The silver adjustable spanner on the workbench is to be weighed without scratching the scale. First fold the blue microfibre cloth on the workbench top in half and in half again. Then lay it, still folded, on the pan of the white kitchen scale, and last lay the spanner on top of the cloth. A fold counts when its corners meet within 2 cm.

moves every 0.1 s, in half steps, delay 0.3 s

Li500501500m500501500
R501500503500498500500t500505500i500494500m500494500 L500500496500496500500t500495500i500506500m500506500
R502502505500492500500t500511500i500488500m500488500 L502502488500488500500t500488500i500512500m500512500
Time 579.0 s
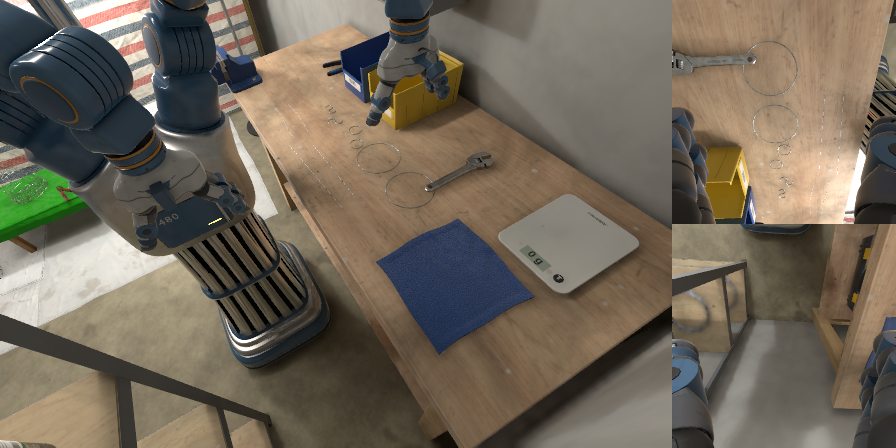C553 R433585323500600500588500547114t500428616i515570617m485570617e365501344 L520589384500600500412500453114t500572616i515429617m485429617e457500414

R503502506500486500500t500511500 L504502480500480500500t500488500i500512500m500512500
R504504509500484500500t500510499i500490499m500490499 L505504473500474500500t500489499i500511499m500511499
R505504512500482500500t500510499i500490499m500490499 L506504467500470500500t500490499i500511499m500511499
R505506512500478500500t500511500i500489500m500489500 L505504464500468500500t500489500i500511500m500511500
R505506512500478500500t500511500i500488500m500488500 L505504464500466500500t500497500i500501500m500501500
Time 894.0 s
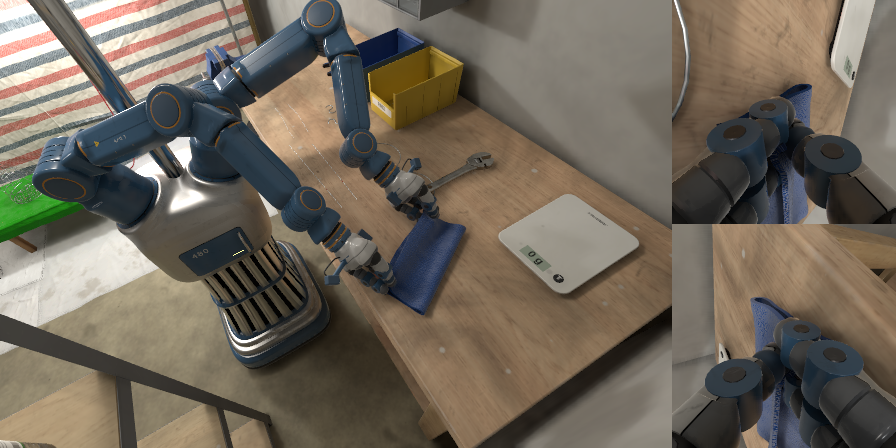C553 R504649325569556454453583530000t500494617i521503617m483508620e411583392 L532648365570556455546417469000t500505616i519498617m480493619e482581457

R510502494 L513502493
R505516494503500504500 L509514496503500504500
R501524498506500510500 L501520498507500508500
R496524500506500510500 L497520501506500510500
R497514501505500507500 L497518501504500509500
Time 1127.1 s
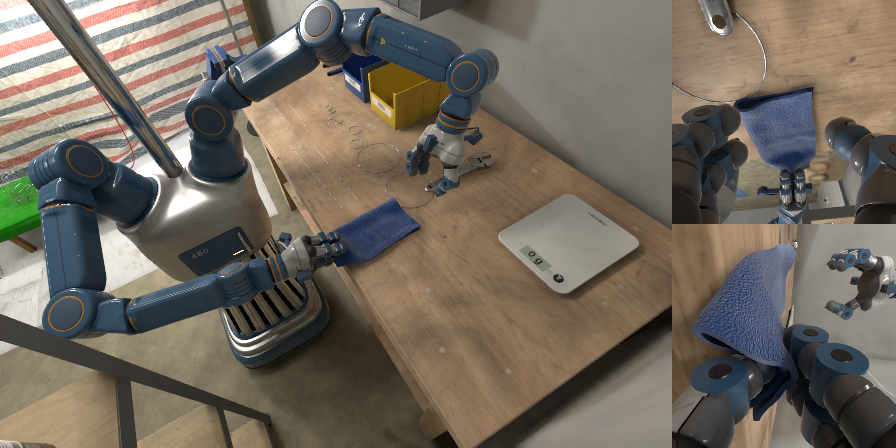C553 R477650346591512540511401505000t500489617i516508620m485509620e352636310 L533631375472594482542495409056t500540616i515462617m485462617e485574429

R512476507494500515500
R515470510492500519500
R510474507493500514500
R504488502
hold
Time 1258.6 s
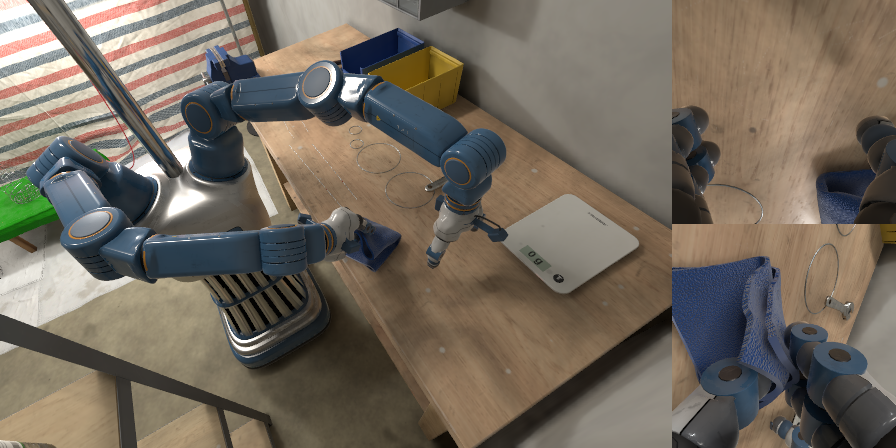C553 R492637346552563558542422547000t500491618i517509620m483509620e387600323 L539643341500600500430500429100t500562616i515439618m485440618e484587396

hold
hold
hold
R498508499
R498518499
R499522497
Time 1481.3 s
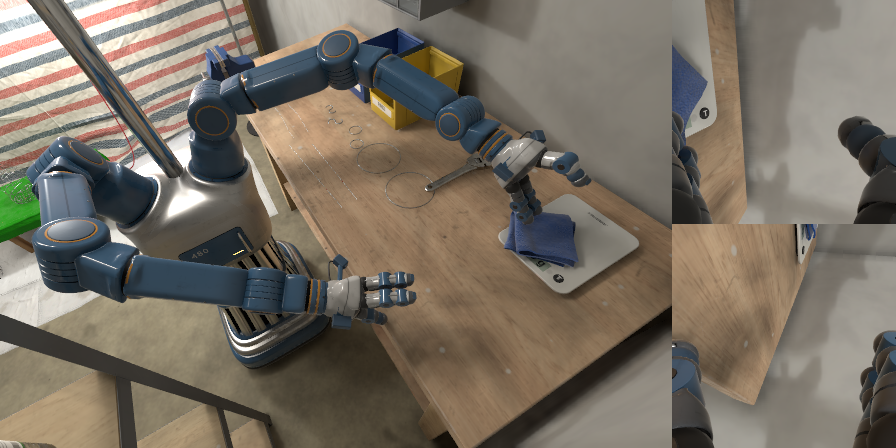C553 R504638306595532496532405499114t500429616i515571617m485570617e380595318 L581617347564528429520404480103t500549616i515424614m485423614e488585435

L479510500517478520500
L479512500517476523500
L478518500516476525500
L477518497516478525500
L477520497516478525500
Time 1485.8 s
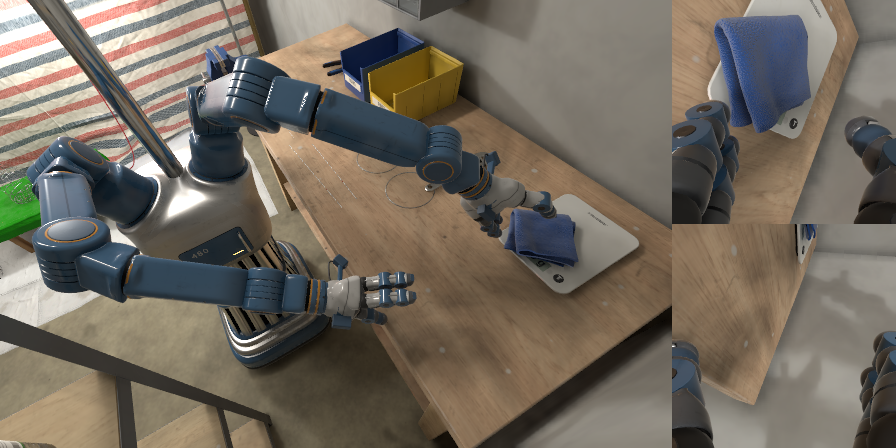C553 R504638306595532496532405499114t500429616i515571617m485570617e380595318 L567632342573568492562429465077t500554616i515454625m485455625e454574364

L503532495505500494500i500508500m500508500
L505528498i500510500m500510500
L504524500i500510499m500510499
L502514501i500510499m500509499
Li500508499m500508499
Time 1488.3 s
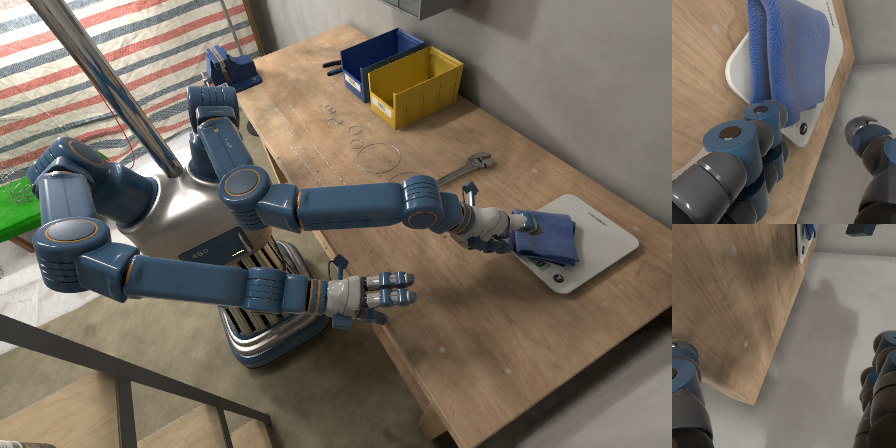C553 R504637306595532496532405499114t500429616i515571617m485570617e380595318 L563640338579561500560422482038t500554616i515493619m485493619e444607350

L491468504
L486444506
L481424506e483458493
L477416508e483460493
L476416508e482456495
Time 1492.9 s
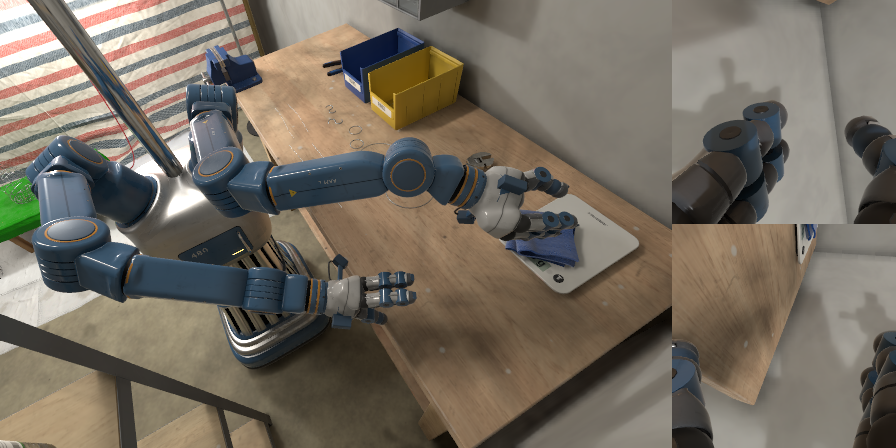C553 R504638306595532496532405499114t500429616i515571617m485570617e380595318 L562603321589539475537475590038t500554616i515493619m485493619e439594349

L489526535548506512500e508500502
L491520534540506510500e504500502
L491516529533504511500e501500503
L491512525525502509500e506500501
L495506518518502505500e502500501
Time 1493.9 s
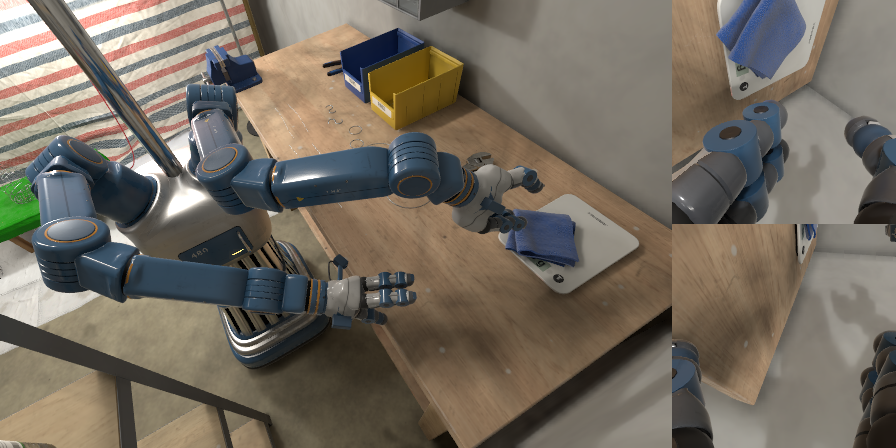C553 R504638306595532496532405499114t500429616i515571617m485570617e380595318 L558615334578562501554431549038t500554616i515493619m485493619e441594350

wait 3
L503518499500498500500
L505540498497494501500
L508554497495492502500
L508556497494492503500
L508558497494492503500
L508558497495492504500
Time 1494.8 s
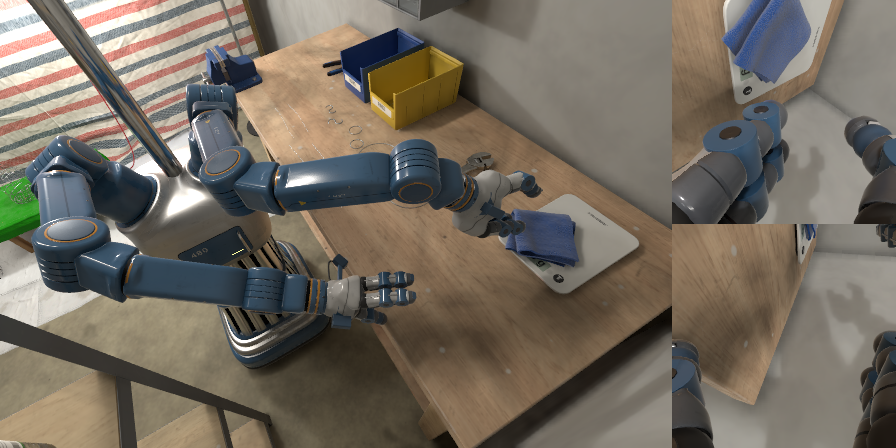C553 R504638306595532496532405499114t500429616i515571617m485570617e380595318 L559621334578563503553433552038t500554616i515493619m485493619e442598350

L510558498496494503500
L510554498495494502500
L510544498
L512536499
L513528498
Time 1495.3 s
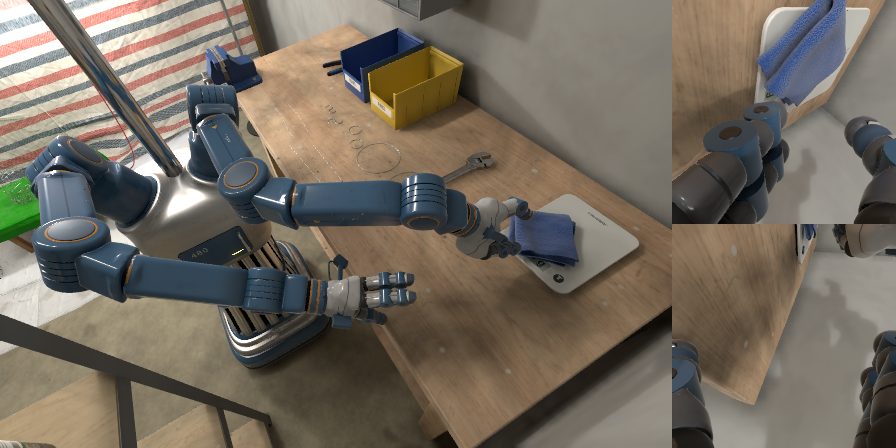C553 R504638306595532496532405499114t500429616i515571617m485570617e380595318 L562637333576565505551437558038t500554616i515493619m485493619e447606352

L510524498499500502500
L509520500
L507518499500500500500
L504510500
hold
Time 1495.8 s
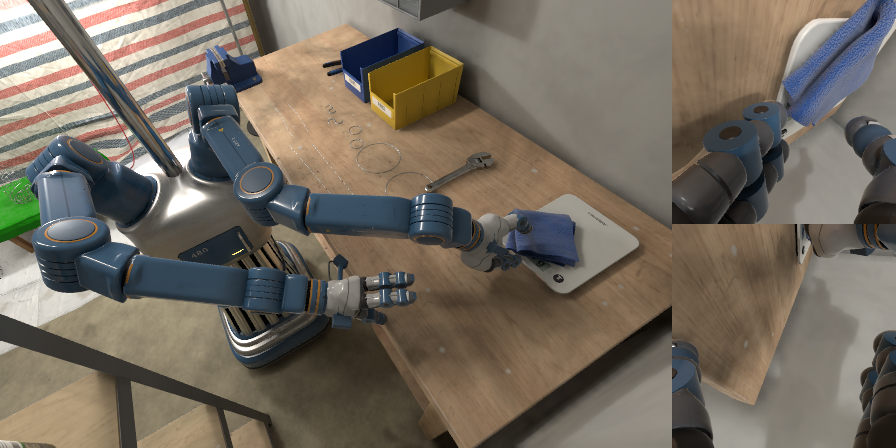C553 R504638306595532496532405499114t500429616i515571617m485570617e380595318 L565646332575566505551438560038t500554616i515493619m485493619e451610354

hold
hold
hold
L506504501
L513508500
L515506501
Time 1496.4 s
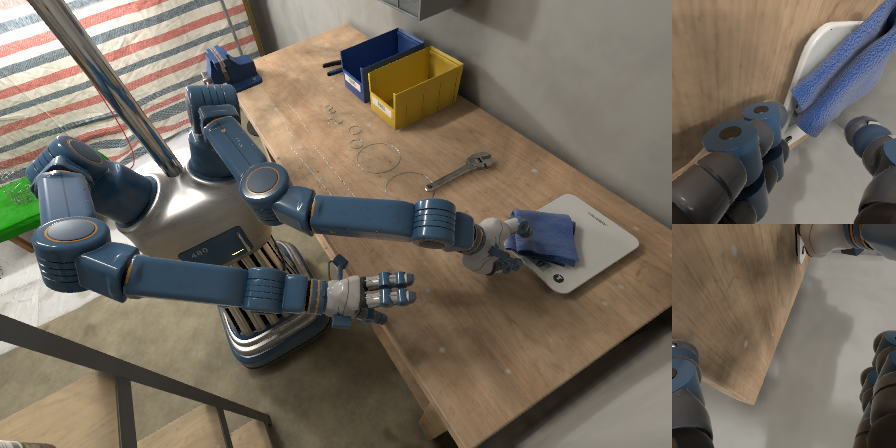C553 R504638306595532496532405499114t500429616i515571617m485570617e380595318 L566648332575566505551438560038t500554616i515493619m485493619e452611355

L515502501
L513500500
L512500499
L509498500
L506494501
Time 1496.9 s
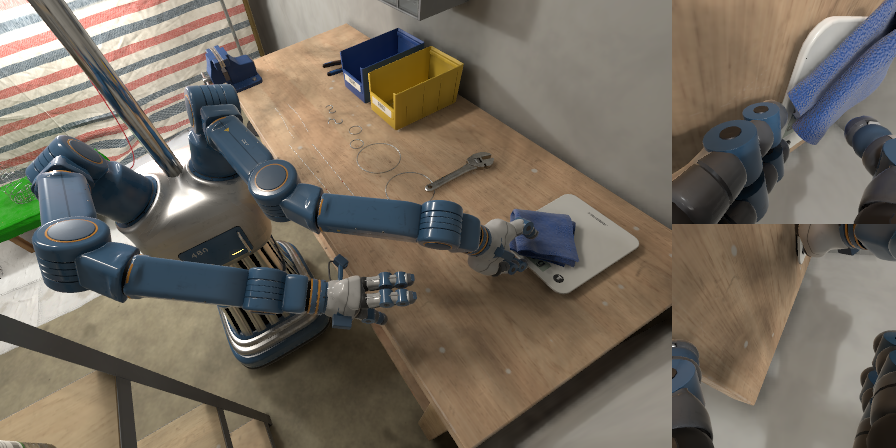C553 R504638306595532496532405499114t500429616i515571617m485570617e380595318 L569649332575566505550438560038t500554616i515493619m485493619e457612358

L504490502
L502488501i500501500
L503488499
L503486499
L502486501
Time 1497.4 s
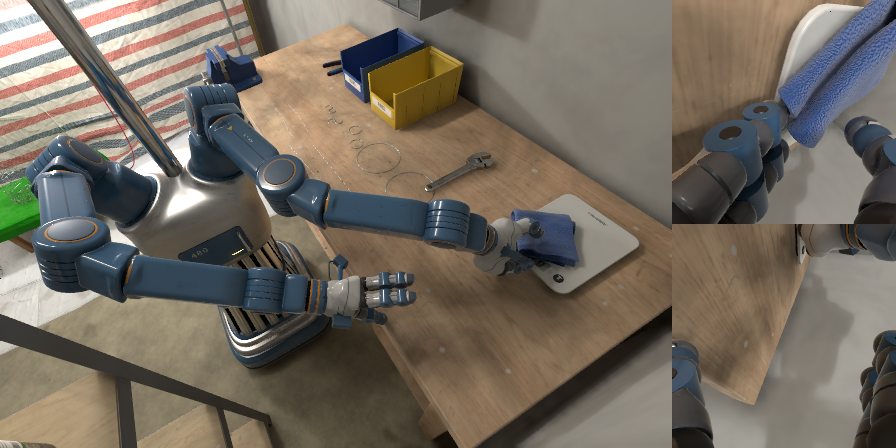C553 R504638306595532496532405499114t500429616i515571617m485570617e380595318 L571648332575566505551438560038t500554616i515493619m485493619e459611360

L501488503
L501490503
L501492503
hold
hold
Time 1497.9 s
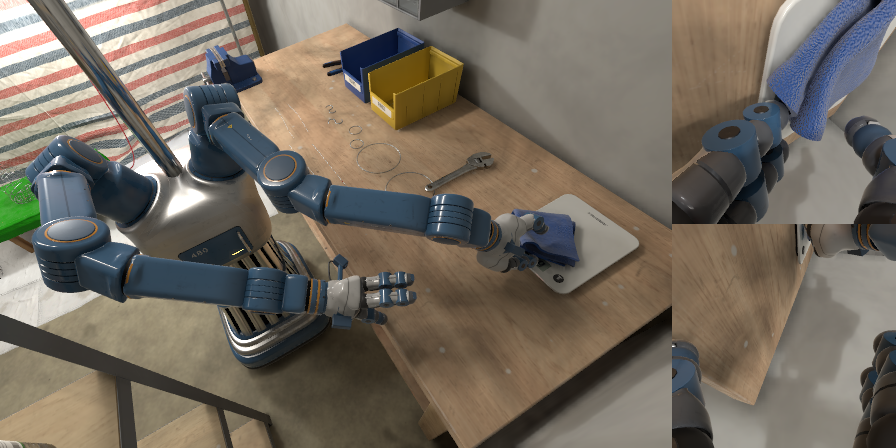C553 R504638306595532496532405499114t500429616i515571617m485570617e380595318 L572645332575566505551438560038t500554616i515494619m485493619e460609361

hold
L498498499
L499498497
L497500496
L499500497
L497500496
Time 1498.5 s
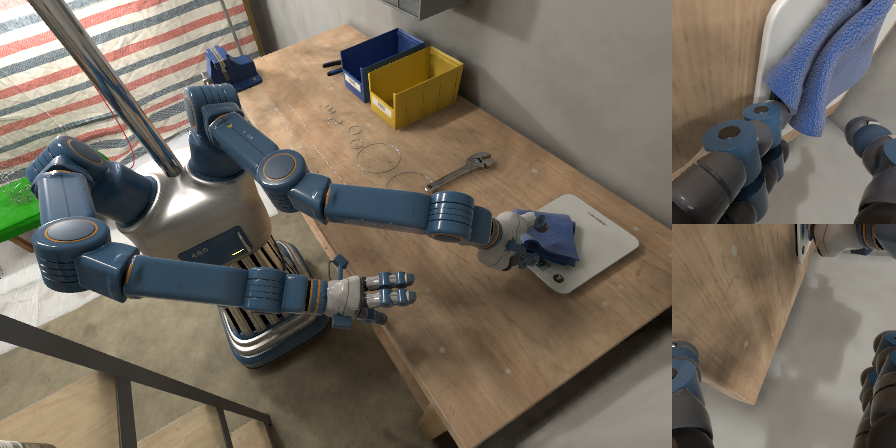C553 R504638306595532496532405499114t500429616i515571617m485570617e380595318 L572644332575566505551438560038t500554616i515494619m485493619e460609361

L499500497
hold
hold
hold
L499496502
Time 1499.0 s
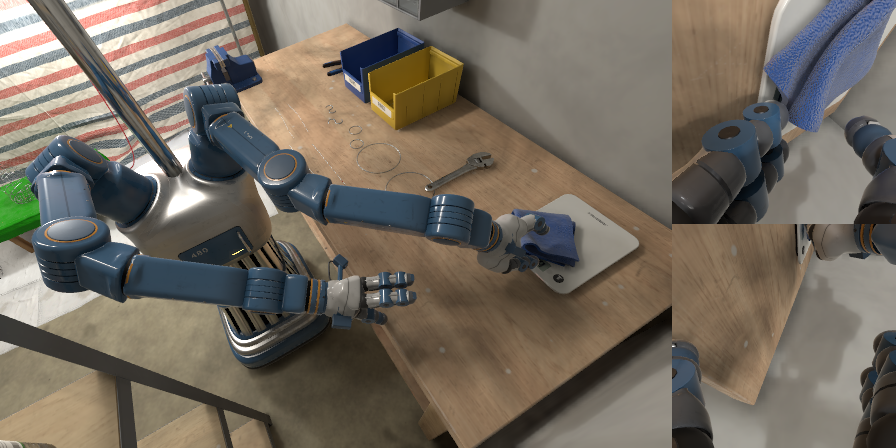C553 R504638306595532496532405499114t500429616i515571617m485570617e380595318 L572645331575566505551438560038t500554616i515494619m485493619e460609361

L499492502498498499500
L499490502
L501490503
L501490503
L502490505
L502490505
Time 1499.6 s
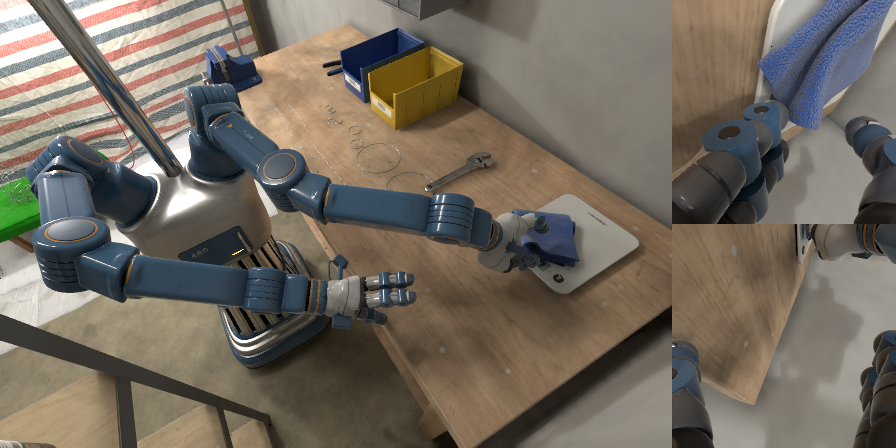C553 R504638306595532496532405499114t500429616i515571617m485570617e380595318 L572643331575566505550438561038t500554616i515494619m485493619e460609361

L501490507
L503490508
L503490508
L502492510
L501494507
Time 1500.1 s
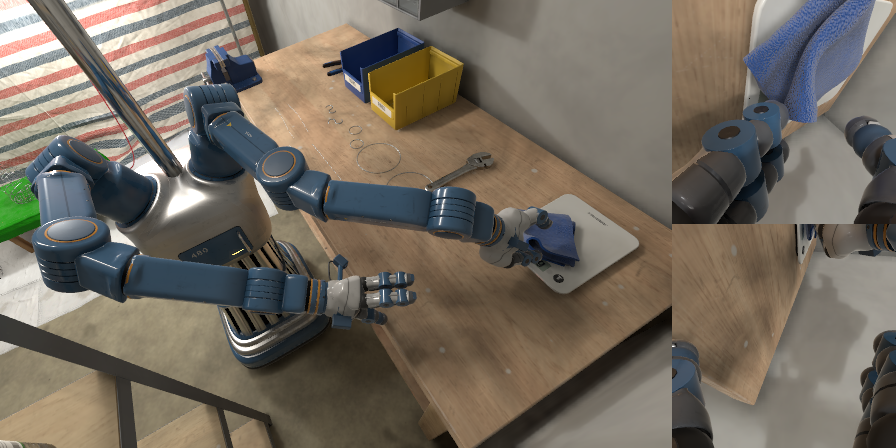C553 R504638306595532496532405499114t500429616i515571617m485570617e380595318 L572641333575566505550438561038t500554616i515494619m485493619e460607361

L500496504
hold
L500498500
hold
hold
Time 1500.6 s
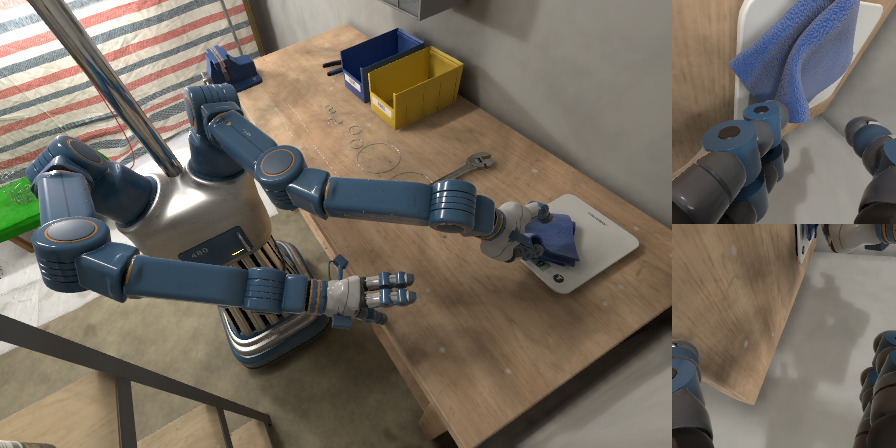C553 R504638306595532496532405499114t500429616i515571617m485570617e380595318 L572640334575566505550438561038t500554616i515494619m485493619e460606360

L498502499502502501500
L498504495
L497508494
L497510494
L496512491
L495512493
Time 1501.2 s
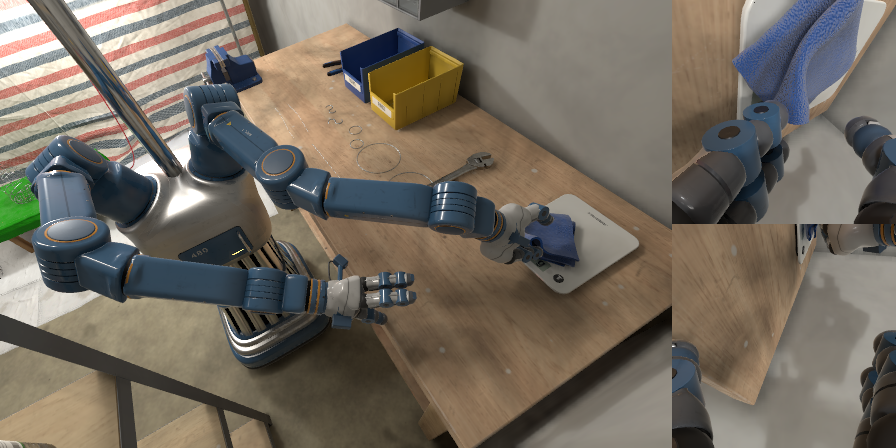C553 R504638306595532496532405499114t500429616i515571617m485570617e380595318 L572641333575566505551438560038t500554616i515494619m485493619e460607361

L495514493
L496514491
L496514491
L496512491
L496506491
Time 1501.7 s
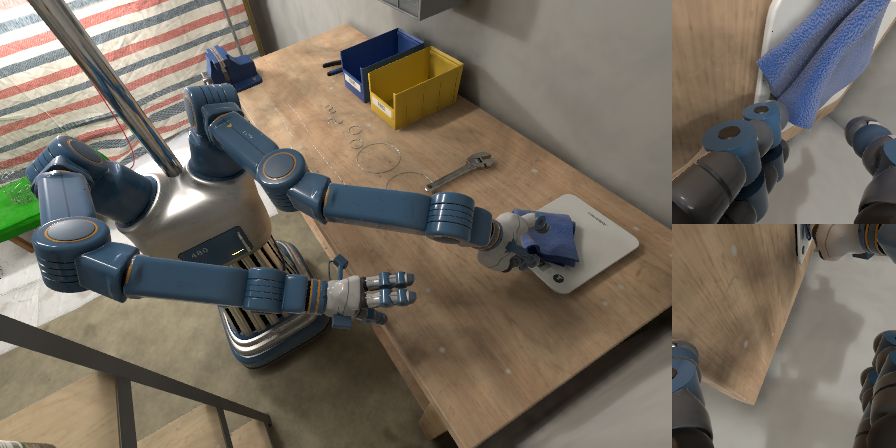C553 R504638306595532496532405499114t500429616i515571617m485570617e380595318 L571644331575566505550438560038t500554616i515494619m485493619e460609361

L496502491
L496498491
L497494494
L499490497
L499488497
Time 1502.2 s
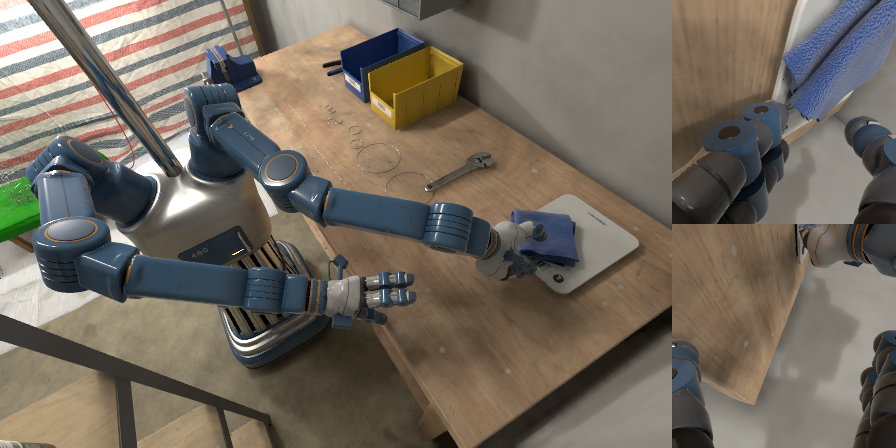C553 R504638306595532496532405499114t500429616i515571617m485570617e380595318 L570646328575566505551438560038t500554616i515494619m485493619e461610361

L502490501
L501494503
hold
L499498502
hold
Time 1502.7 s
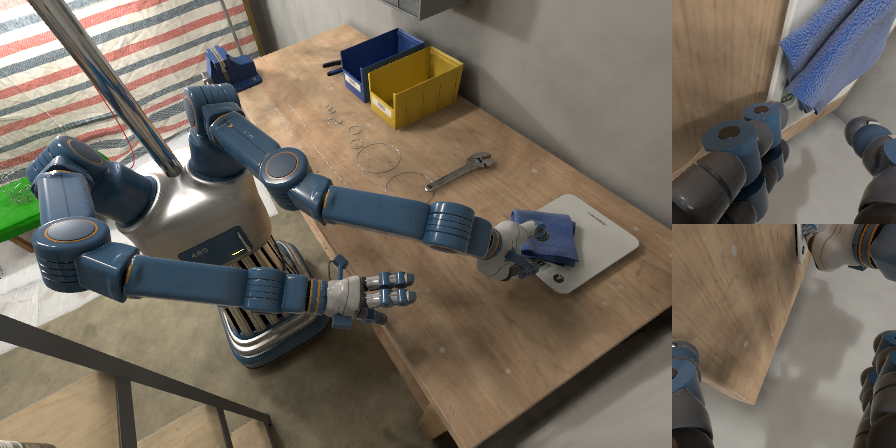C553 R504638306595532496532405499114t500429616i515571617m485570617e380595318 L570644328575566505551438560038t500554616i515494619m485493619e461609362

hold
L501500503
L502502505499500502500
L501502507
L501498507
L499498506
L496498507
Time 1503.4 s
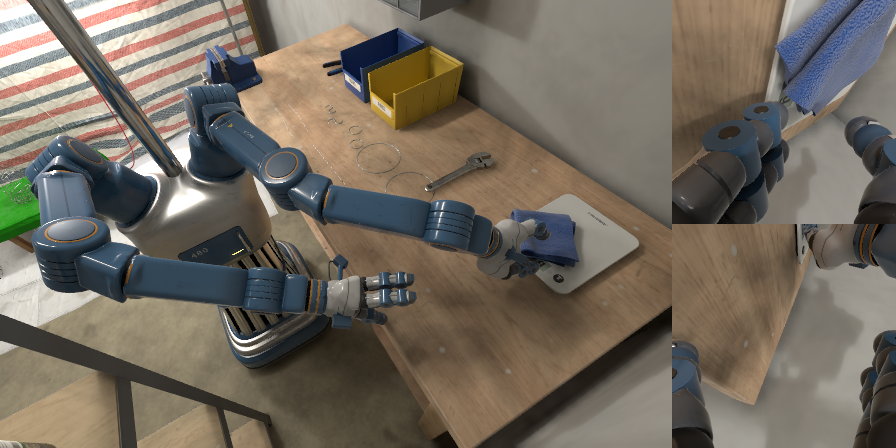C553 R504638306595532496532405499114t500429616i515571617m485570617e380595318 L570644328574567505551438560038t500554616i515494619m485493619e461609361

L496500507
L496498507
L497498510
L495498509
L496498507
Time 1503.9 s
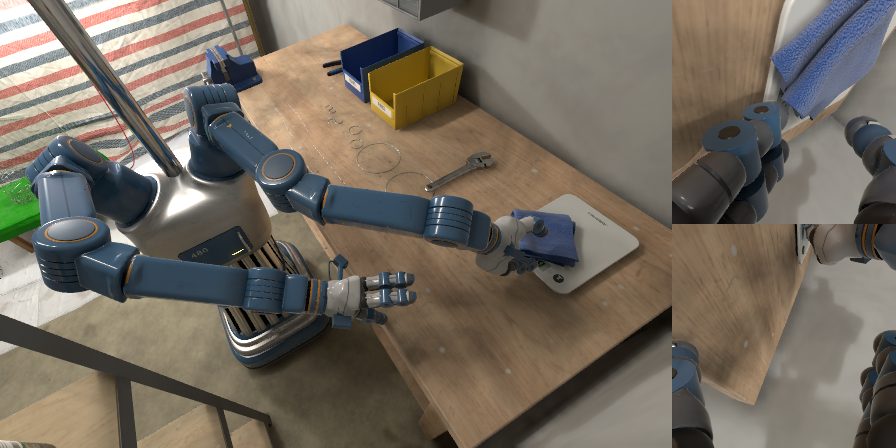C553 R504638306595532496532405499114t500429616i515571617m485570617e380595318 L570644330574567505551439560038t500554616i515494619m485493619e459609360

L497498505
L498498508
L497498505
hold
hold
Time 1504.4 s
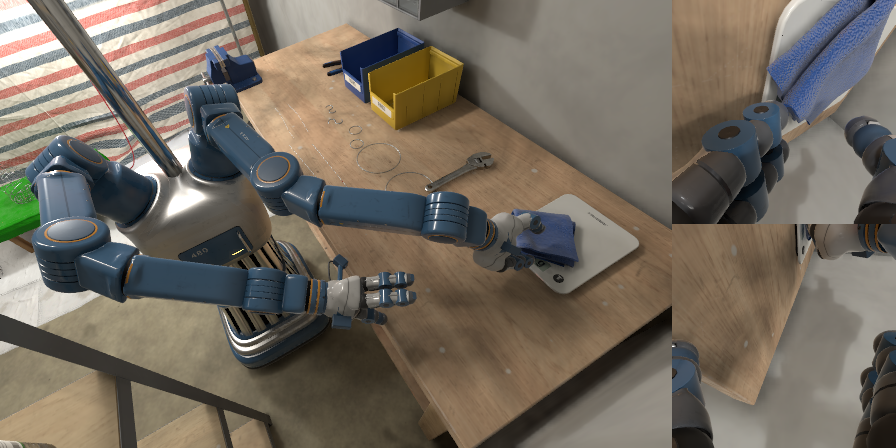C553 R504638306595532496532405499114t500429616i515571617m485570617e380595318 L569644332574567505551438560038t500554616i515494619m485493619e457608358

hold
L498498499499500497500
L498498495497500496500
L496500491496502498500
L495504493495502497500
L493508496495502497500
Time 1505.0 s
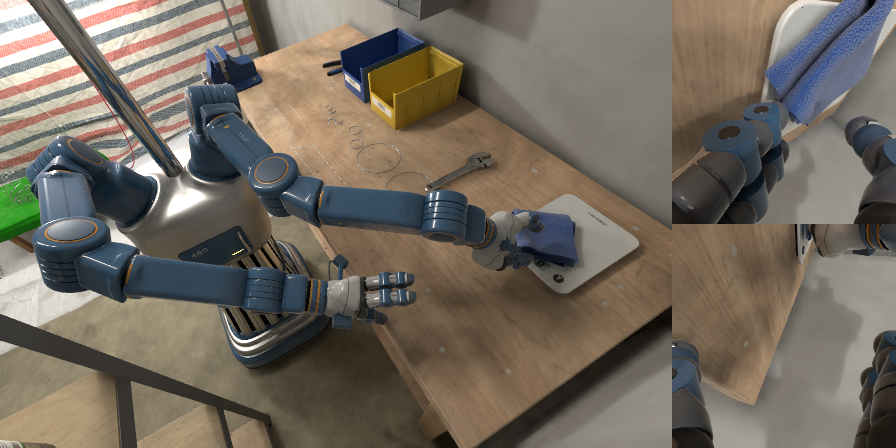C553 R504638306595532496532405499114t500429616i515571617m485570617e380595318 L569644332575566505550438560038t500554616i515494619m485493619e456609357

L490512497496502498500
L491514500496500498500
L493514505496500498500
L496512507
L497508505e496512498
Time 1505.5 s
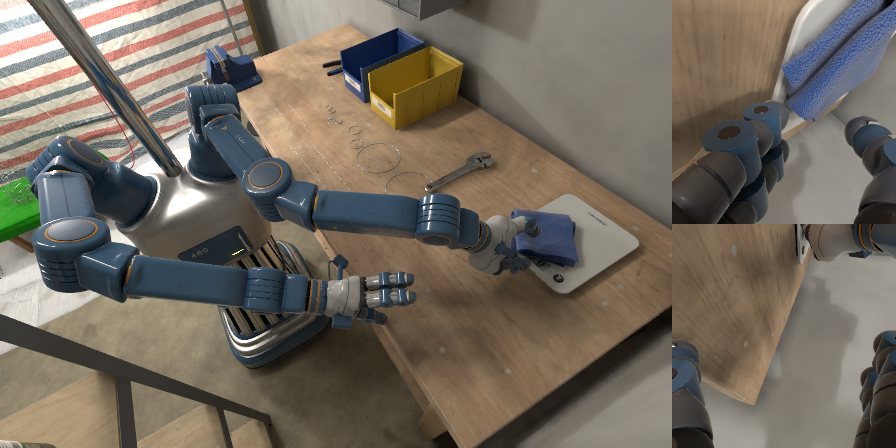C553 R504638306595532496532405499114t500429616i515571617m485570617e380595318 L567646330576565501550440562038t500554616i515494619m485493619e452610355

L498504504
hold
hold
L504500500499504506500
L511502501500506513500
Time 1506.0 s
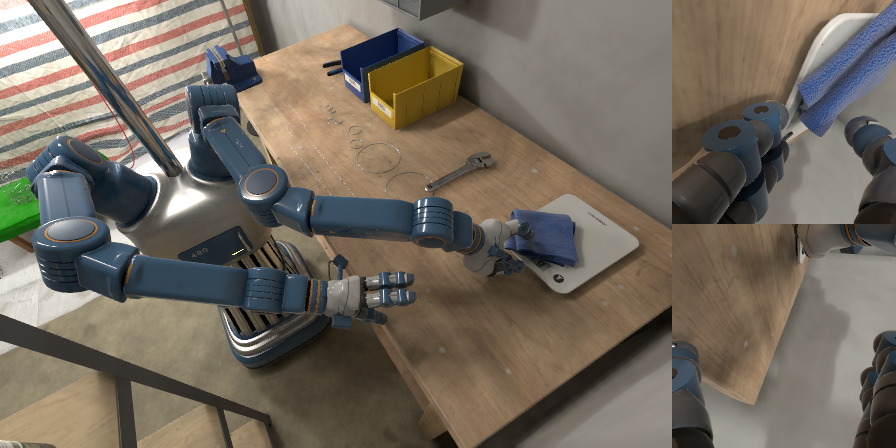C553 R504638306595532496532405499114t500429616i515571617m485570617e380595318 L566649332577564500550440563038t500554616i515494619m485493619e451612354

L516504504501504516500
L516502504500502513500
L512500502500500509500
L511498501
L509496500
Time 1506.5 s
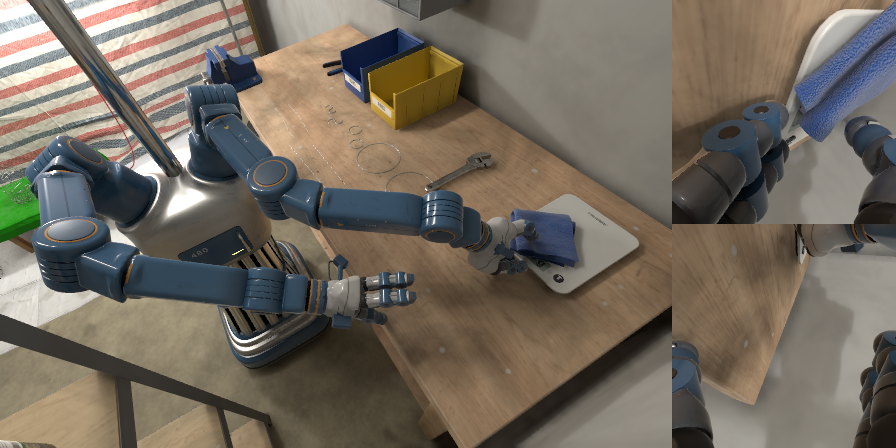C553 R504638306595532496532405499114t500429616i515571617m485570617e380595318 L569650332571571498557445561038t500554616i515494619m485493619e459609359

L507492499
L504490500
L502490501
L502488501
L503488499499500497500
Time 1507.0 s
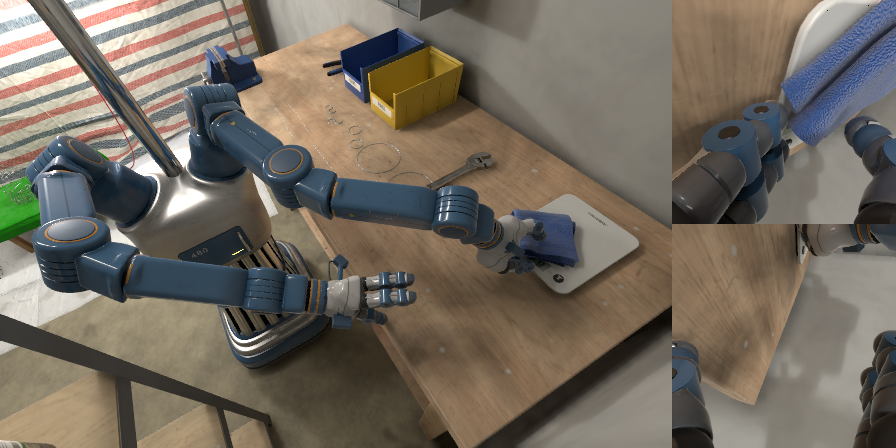C553 R504638306595532496532405499114t500429616i515571617m485570617e380595318 L572649332569573498558447561038t500554616i515494619m485493619e463608363

L503488499500500496500
L503488499500500496500
L504488502500500496500
L505488503499500493500
L507488504
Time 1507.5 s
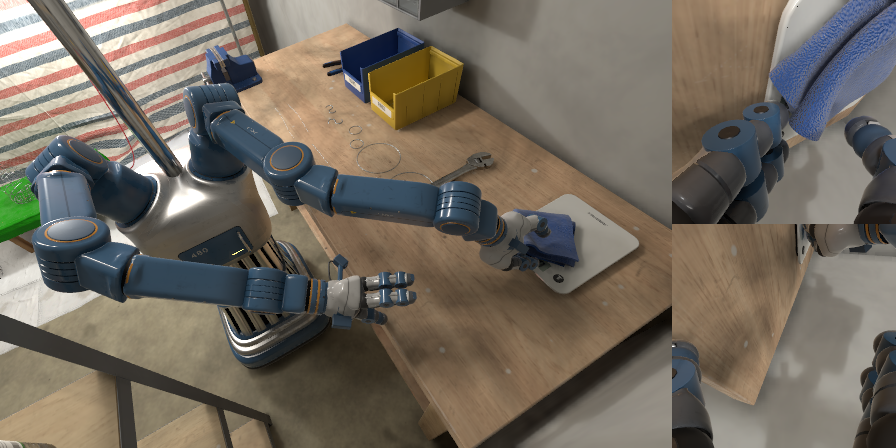C553 R504638306595532496532405499114t500429616i515571617m485570617e380595318 L572646331570571498557445561038t500554616i515494619m485493619e463607363

L508490506500500496500
L509490509501500494500
L507492508501500494500
L508494506498500495500
L508494506498500495500
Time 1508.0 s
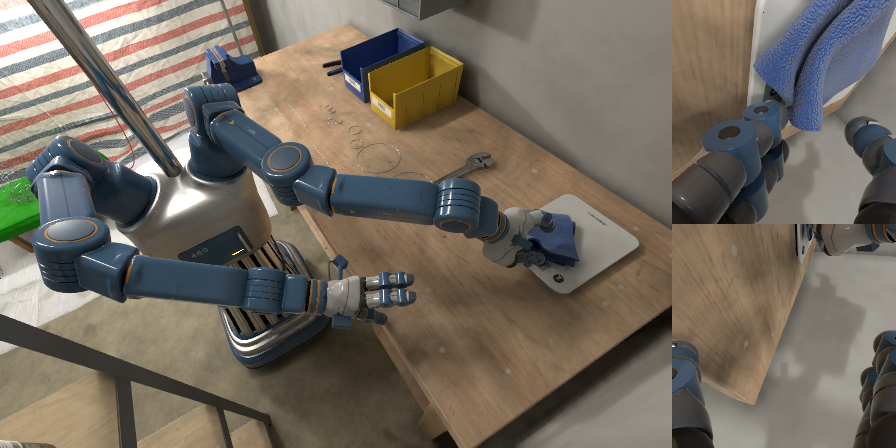C553 R504638306595532496532405499114t500429616i515571617m485570617e380595318 L574643332574568498554443561038t500554616i515494619m485493619e462607362

L505496507
hold
hold
hold
hold
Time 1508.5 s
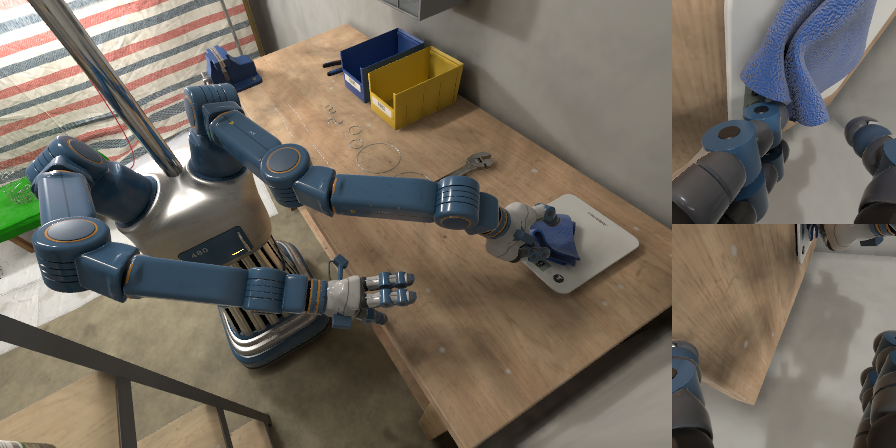C553 R504638306595532496532405499114t500429616i515571617m485570617e380595318 L576642334576565498552441562038t500554616i515494619m485493619e462607362

L499500497
L498500495
L497500496
L499498497
L499498497
L499498497
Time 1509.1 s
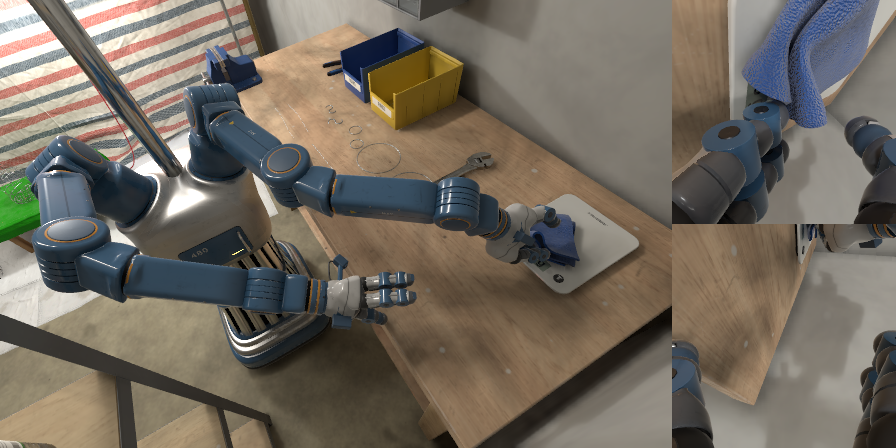C553 R504638306595532496532405499114t500429616i515571617m485570617e380595318 L576642333576565498552441561038t500554616i515494619m485493619e462607362

hold
hold
hold
L497500501500502500500
L494500499
L492500498
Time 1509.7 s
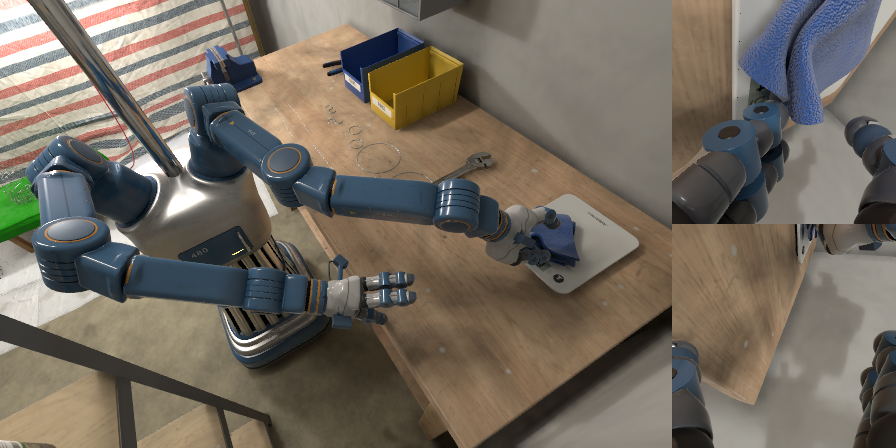C553 R504638306595532496532405499114t500429616i515571617m485570617e380595318 L576642332576565498552441561038t500554616i515494619m485493619e462607362

L492500498
L492500498
L494500499
hold
L498500499
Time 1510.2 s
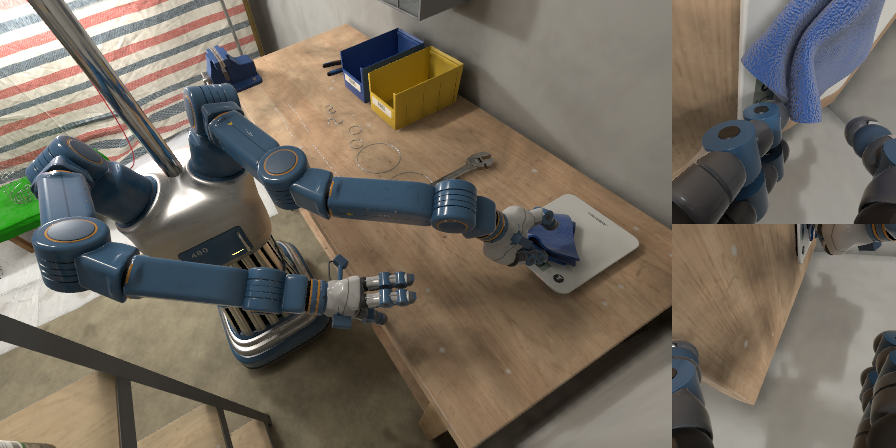C553 R504638306595532496532405499114t500429616i515571617m485570617e380595318 L574642332576565497553441561038t500554616i515494619m485493619e460607360

hold
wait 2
L501498503501500498500
L503496506501498498500
L505494507
L506496510
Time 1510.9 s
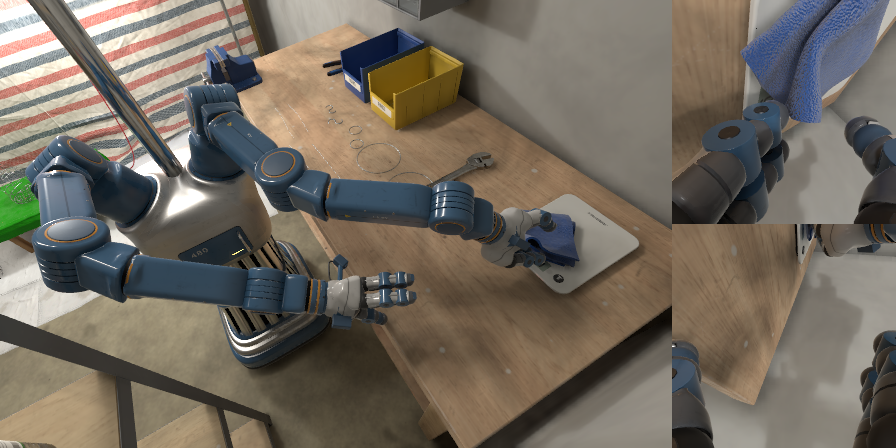C553 R504638306595532496532405499114t500429616i515571617m485570617e380595318 L574642332577564497552440561038t500554616i515494619m485493619e459608360

L507498513
L507498513
L508498511
L508500511
L508500511
